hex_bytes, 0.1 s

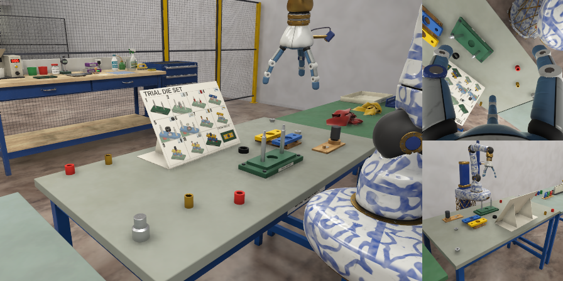R 242 104 944, 5 99 15, -49 15 -86, 142, tips 0 -82 147, 71 41 147, -71 41 147. Base. Camera 442, 0 30 95, 100 -1 0

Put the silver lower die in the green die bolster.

641ACC8B98137D175B000800800800800800800800800800800800800
